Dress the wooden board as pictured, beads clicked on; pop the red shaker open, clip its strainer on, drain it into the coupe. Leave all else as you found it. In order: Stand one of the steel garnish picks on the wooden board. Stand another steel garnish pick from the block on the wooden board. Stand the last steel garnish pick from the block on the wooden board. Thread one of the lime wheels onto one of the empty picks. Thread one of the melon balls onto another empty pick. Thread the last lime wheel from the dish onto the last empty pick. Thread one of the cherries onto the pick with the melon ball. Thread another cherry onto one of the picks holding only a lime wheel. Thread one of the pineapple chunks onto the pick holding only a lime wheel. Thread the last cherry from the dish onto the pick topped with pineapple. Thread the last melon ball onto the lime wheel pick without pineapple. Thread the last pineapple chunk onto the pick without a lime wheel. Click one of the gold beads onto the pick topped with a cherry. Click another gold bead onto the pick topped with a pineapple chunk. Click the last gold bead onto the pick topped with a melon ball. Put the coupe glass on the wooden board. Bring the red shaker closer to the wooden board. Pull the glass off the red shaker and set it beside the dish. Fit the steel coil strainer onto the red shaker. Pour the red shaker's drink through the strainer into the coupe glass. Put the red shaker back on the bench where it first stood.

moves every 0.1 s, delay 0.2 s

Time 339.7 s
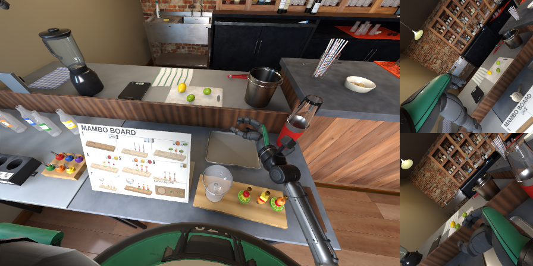C549 R533595344421511560560500580035t515521625i524572626m507572625r490540566l478539560e568602212 L402513324494593536461531413096t515512623i521394624m504394625r487393622l472396602e372522220 E507549

hold
hold
hold
hold
hold
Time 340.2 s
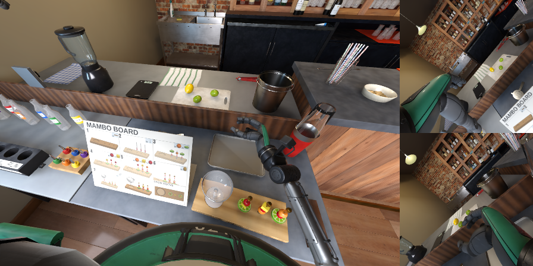C549 R533595344421511560560500580035t515521625i524572626m507572625r490540566l478539560e569602212 L403513324494593536461531413096t515512623i521394624m504394625r487393622l472396602e373522220 E507549

hold
E492498
E468493
E435486
E403479
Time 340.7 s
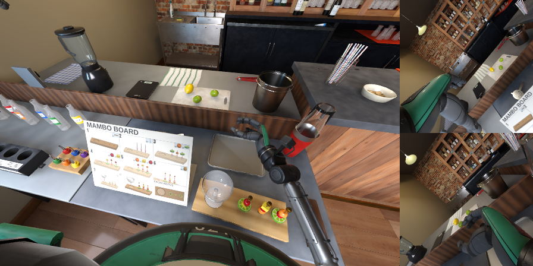C549 R532595344420511560560500580035t515521625i524572626m507572625r490540566l478539560e568603213 L402513324494593536461531413096t515512623i521394624m504394625r487393622l472396602e373522219 E507549

E382474
E378473
E393476
E424483
hold
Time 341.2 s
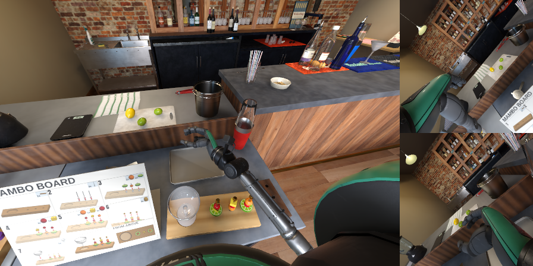C542 R469597345401511510510500599035t515521625i524572626m507572625r490540566l478539560e568605251 L368515260476593528511531406096t515512623i521394624m504394625r487393622l472396602e396524156 E476542

hold
hold
hold
hold
hold
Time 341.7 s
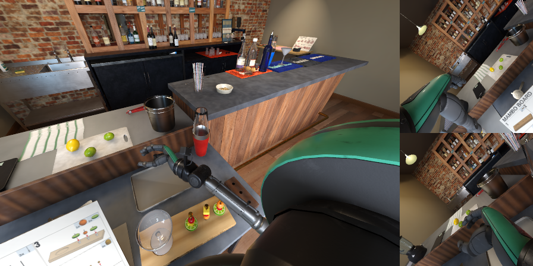C539 R446598336401511490490500600035t515521625i524572626m507572625r490540566l478539560e562606264 L364516233471593522530531410096t515512623i521394624m504394625r487393622l472396602e413525136 E464539

hold
R505494503499500498500
R512488508498499496500
R524489516497497493500
R533492523495496490500
R540496527494495488500
R543500529494494487500
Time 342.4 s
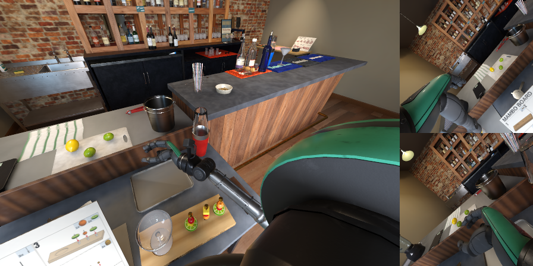C539 R454595341403518487488504599035t515521625i524572626m507572625r490540566l478539560e570602272 L364517233471593523530531410096t515512623i521394624m504394625r487393622l472396602e413525137 E464539

R543503529494494487500
R543504529496495489500
R544505527498497492500
R545507525500500496500
R546511522503503501500
